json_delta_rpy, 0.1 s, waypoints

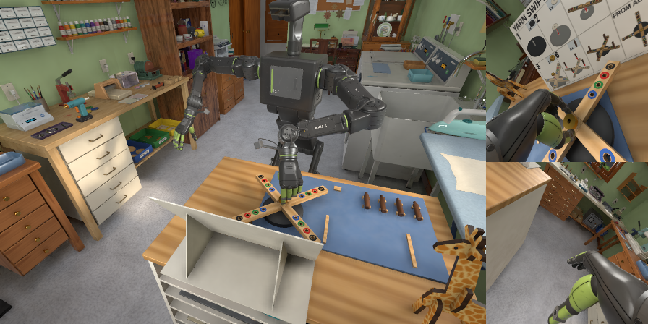R 396 -416 862, 0 0 -100, 100 0 0, 96, tips 15 -12 123, 21 106 124, 4 106 125, -13 107 122, -28 104 102. L 584 228 916, 0 0 -100, -85 -53 0, 14, tips 11 -27 124, 20 -67 126, 7 -44 70, -10 -40 62, -22 -41 56. Base. Camera 1193 465 1503, -69 -46 -56, -54 84 -3

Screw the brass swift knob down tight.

{"right": {"position": {"x": 0.3, "y": 0.7, "z": 0.3}, "rotation": {"roll": -0.1, "pitch": -0.1, "yaw": 0.0}, "thumb": {"thumb_x": 0.0, "thumb_y": 0.1, "thumb_z": 0.0}}, "left": {"position": {"x": -0.3, "y": -0.6, "z": -1.4}, "rotation": {"roll": -0.2, "pitch": -0.2, "yaw": 0.5}, "grip": 0.00, "thumb": {"thumb_x": -5.5, "thumb_y": -15.9, "thumb_z": -2.0}, "index": {"index_x": 6.1, "index_y": 14.8, "index_z": -3.1}, "middle": {"middle_x": 0.0, "middle_y": 0.0, "middle_z": 0.1}, "ring": {"ring_x": -0.1, "ring_y": 0.0, "ring_z": -0.9}, "little": {"little_x": 0.2, "little_y": 0.0, "little_z": 0.1}}, "base": {"forward": -0.1, "left": -0.3, "turn_left": 0.0}}
